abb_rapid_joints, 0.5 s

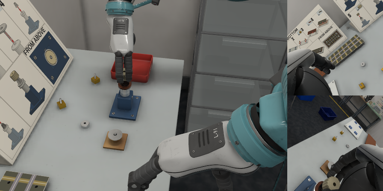R joints 48 32 -32 65 80 -88 -80, 508 -258 119, 0 0 -100, -2 100 0, 21, tips 17 28 124, 24 63 125, 6 66 124. L joints 16 0 -23 139 -11 -115 16, 386 135 228, 0 0 -100, -100 0 0, 96, tips 15 12 123, 21 -106 124, 4 -106 125. Torso joints 367. Base. Camera 427 378 614, 4 -75 -66, -100 -7 1
T_ROB_R: MoveAbsJ [48.0,32.5,-31.7,64.8,80.4,-88.5,-80.5], vmax, fine, tool0;
T_ROB_R: g_MoveTo 21.1;
T_ROB_R: Set_thumb [17.2,28.2,123.9];
T_ROB_R: Set_index [23.8,63.1,124.7];
T_ROB_R: Set_middle [5.6,65.5,124.2];
T_ROB_L: MoveAbsJ [16.4,-0.4,-22.6,139.1,-10.9,-115.2,15.8], vmax, fine, tool0;
T_ROB_L: g_MoveTo 96.0;
T_ROB_L: Set_thumb [15.1,12.0,123.1];
T_ROB_L: Set_index [21.2,-105.7,124.2];
T_ROB_L: Set_middle [4.1,-106.2,125.3];
Set_torso [367.0];
Set_base [0.0,0.0,0.0];

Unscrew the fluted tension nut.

T_ROB_R: MoveAbsJ [63.8,21.7,-42.4,37.0,78.2,-104.4,-118.5], vmax, fine, tool0;
T_ROB_R: g_MoveTo 6.2;
T_ROB_R: Set_thumb [15.8,42.9,119.9];
T_ROB_R: Set_index [23.1,56.4,122.5];
T_ROB_R: Set_middle [5.8,60.6,122.5];
T_ROB_L: MoveAbsJ [16.4,-0.4,-22.4,139.1,-10.8,-115.2,15.7], vmax, fine, tool0;
Set_base [0.2,0.1,0.0];
